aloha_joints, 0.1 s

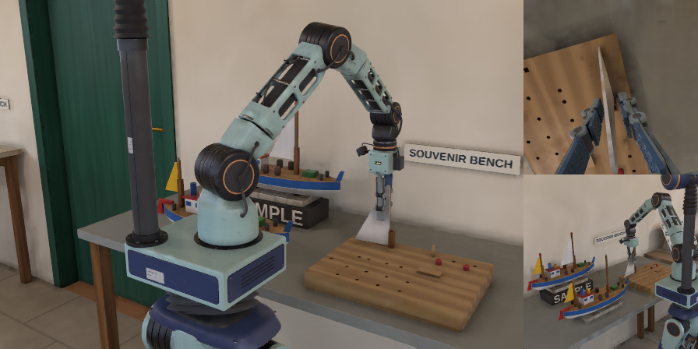R joints 24 41 15 89 -15 52 -93, 567 -137 104, 0 -3 -100, 100 0 0, 26. Torso joints 445. Base. Camera -812 -680 609, 79 55 -26, 57 -82 -1
[0.412, 0.715, 0.257, 1.550, -0.255, 0.903, -1.632, 0.19, 0.445, 0.000, 0.000, 0.000]

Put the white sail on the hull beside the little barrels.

[0.412, 0.716, 0.256, 1.561, -0.257, 0.888, -1.629, 0.19, 0.445, 0.000, 0.000, 0.000]
